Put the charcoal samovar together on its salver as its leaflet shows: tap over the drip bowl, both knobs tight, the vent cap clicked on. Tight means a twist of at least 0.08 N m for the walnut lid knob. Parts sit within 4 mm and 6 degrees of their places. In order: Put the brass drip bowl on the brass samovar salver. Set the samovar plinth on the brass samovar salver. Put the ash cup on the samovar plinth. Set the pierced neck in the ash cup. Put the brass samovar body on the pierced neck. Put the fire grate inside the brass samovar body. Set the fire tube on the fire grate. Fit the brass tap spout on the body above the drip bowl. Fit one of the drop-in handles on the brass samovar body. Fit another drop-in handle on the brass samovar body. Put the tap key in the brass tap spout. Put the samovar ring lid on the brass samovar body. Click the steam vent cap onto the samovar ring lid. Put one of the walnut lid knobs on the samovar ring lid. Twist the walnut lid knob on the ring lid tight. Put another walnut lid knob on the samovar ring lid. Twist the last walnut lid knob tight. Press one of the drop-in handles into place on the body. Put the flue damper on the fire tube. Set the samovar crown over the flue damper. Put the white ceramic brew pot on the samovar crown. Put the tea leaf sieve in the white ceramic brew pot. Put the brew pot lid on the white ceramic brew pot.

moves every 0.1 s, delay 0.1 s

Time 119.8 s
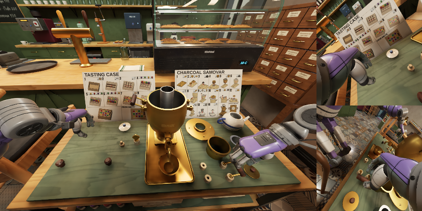C537 R575601294500600500400500495033t515523624i524571625m507571625r490540566e626537233 L424589324500600509506509401037t515479624i524427625m506428625r490460566e379552235 E492537

R500520500t500499500
R500512500
hold
hold
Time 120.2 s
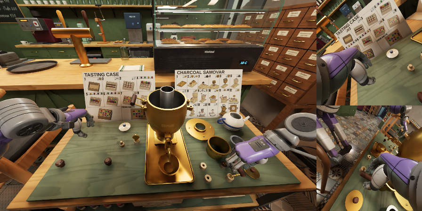C537 R575606294500600500400500495035t515522624i524572625m507572625r490540566e626537235 L424589324500600509506509401037t515479624i524427625m506428625r490460566e379552235 E492537

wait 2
Rt500505500i500495500m500495500
hold
Rt500505500i500495500m500495500
Rt500504500i500495500m500495500
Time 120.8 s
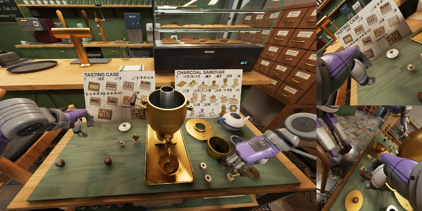C537 R575606294500600500400500495025t515527624i524567625m507567625r490540566e626537235 L424589324500600509506509401037t515479624i524427625m506428625r490460566e379552235 E492537

Rt500504500i500495500m500495500
Rt500504500i500495500m500495500
Rt500504500i500495500m500495500
Rt500504500i500499500m500501500
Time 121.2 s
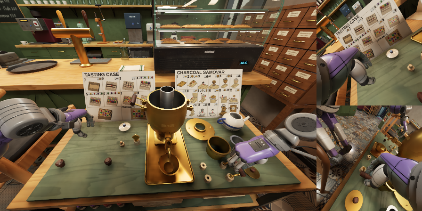C537 R575606294500600500400500495016t515531624i524562626m507562626r490540566e626537235 L424589324500600509506509401037t515479624i524427625m506428625r490460566e379552235 E492537

Rt499500500i500499500m500499500
Rt500509497i499495498m499495498r500500499
Rt502518494i498489497m499489496r500500497
Rt503525490i498486495m499487494
Rr500500497
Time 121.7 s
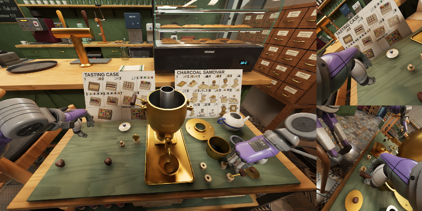C537 R575606294500600500400500495013t515533624i523561625m506561625r490540564e626536235 L424589324500600509506509401037t515479624i524427625m506428625r490460566e379552235 E492537

Rt503525490i498487495m499488494r500500497
R500499500
R500497500r500500497
R500492500
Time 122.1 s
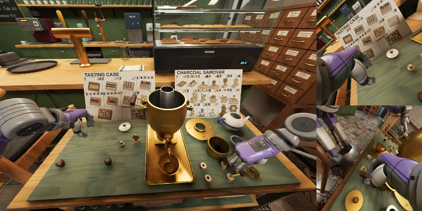C537 R575606294500600500400500495012t515533624i523560625m505560625r490540560e626536235 L424589324500600509506509401037t515479624i524427625m506428625r490460566e379552235 E492537

R500486500r500501497
R500480500
R500475500
R499469501r500501499e499503496
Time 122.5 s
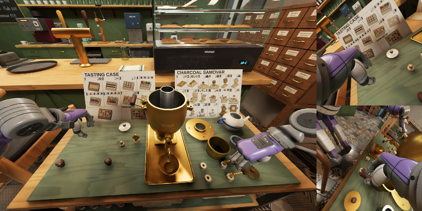C537 R575599294500600500400500495012t515533624i523560625m505560625r490541557e626536233 L424589324500600509506509401037t515479624i524427625m506428625r490460566e379552235 E492537

R497462503
R494455507
R489451513m500488495r500501499
R484453520
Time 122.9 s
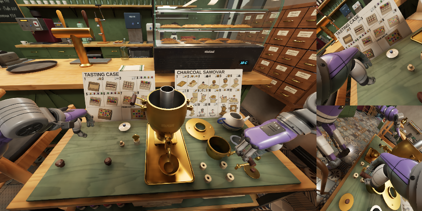C537 R573583296500600500400500495012t515533624i523560625m505560625r490542556e626536235 L424589324500600509506509401037t515479624i524427625m506428625r490460566e379552235 E492537

R478456527500500499500
R474462531
R472467534
R470469536500501500500
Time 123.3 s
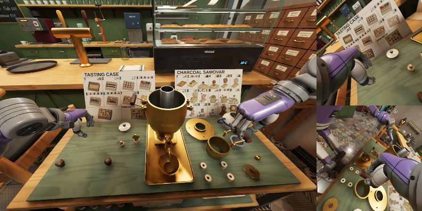C537 R564565307501600500400501495012t515533624i523560625m506560625r490543556e622530252 L424589324500600509506509401037t515479624i524427625m506428625r490460566e379552235 E492537

R469471537e479480545
R469471537e477478541
R469470537501500499500
R470473536
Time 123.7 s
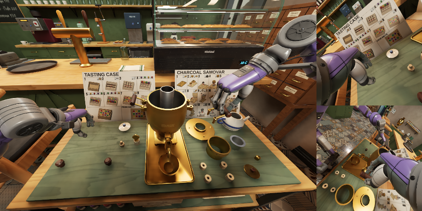C537 R551553322501600499400501495012t515533624i523560625m506560625r490543556e612522271 L424589324500600509506509401037t515479624i524427625m506428625r490460566e379552235 E492537

R470475537500501499500
R475488530
R484506519
R494514509
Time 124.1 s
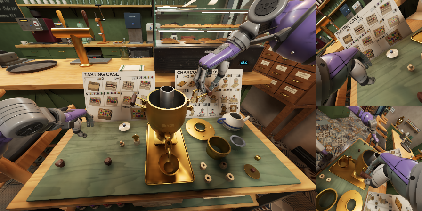C537 R540545336503600499400503496012t515533624i523560625m506560625r490543556e601517283 L424589324500600509506509401037t515479624i524427625m506428625r490460566e379552235 E492537

R499509503
R499503500501500500500
hold
hold
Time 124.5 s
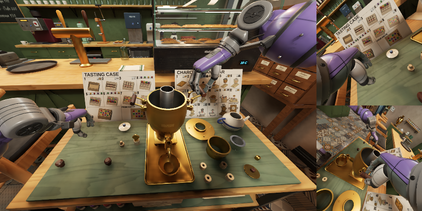C537 R539549337503600500400503496012t515533624i523560625m506560625r490543556e601518283 L424589324500600509506509401037t515479624i524427625m506428625r490460566e379552235 E492537

hold
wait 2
R500504500499500499500e499497500
R500508499498500498500
R500510499
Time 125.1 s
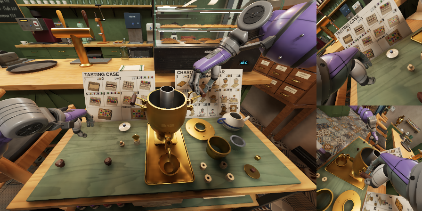C537 R539550337504600499400504496012t515533624i523560625m506560625r490543556e601518283 L424589324500600509506509401037t515479624i524427625m506428625r490460566e379552235 E492537

R500510500
R500509500
R500508500
R500508500
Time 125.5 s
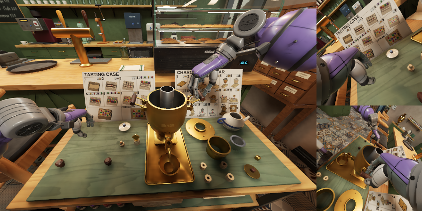C537 R539554337504600498400504496012t515533624i523560625m506560625r490543556e601519283 L424588324500600509506509401037t515479624i524427625m506428625r490460566e379552235 E492537

R500508500
R500505500t502524490
R500502500
hold
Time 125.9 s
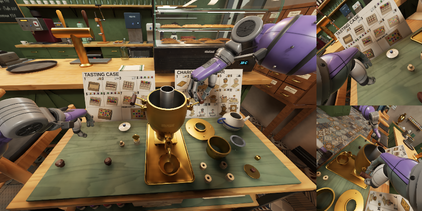C537 R539556337504600498400504496012t515533624i523560625m506560625r490543556e602520283 L424588324500600509506509401037t515479624i524427625m506428625r490460566e379552235 E492537

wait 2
Rt501512496i499493498m500494497
Rt500500501i500500501m500499500
Rt500499500i500501500m500501500
Rt500499500i500502500m500502500
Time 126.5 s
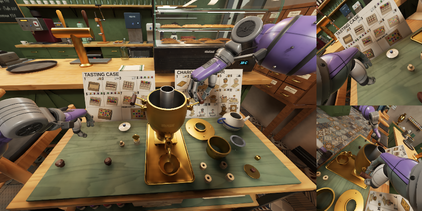C537 R539556337504600498400504496015t515531625i523561626m506561625r490543556e602520283 L424588324500600509506509401037t515479624i524427625m506428625r490460566e379552235 E492537

Rt500499499i500503499m500503500
Rt500498499i500503500m500503500
Rt500493500i500507500m500507500r500499504
Rt500494500r500499505
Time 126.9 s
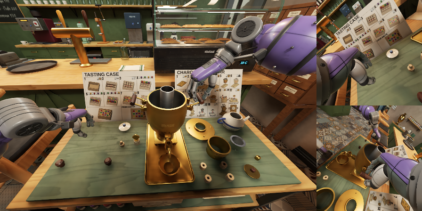C537 R539556337504600498400504496020t515529624i523564625m506564625r490543556e602520283 L424588324500600509506509401037t515479624i524427625m506428625r490460566e379552235 E492537

Rr500499505
Rm500502500r500499505
R500495500r500499505 L507501500
R500485500r500499504 L520502501
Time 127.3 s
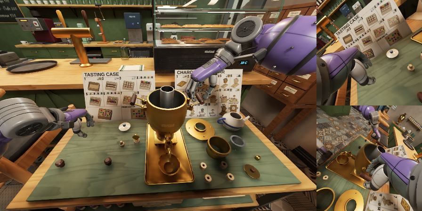C537 R539556337504600498400504496031t515524624i523569626m506570625r490541563e602520283 L424589324500600509506509401037t515479624i524427625m506428625r490460566e380552236 E492537

R500476500 L536503502
R501472500 L549504503
R511474502e498487498 L557504503
R530481504500501500500 L559504503
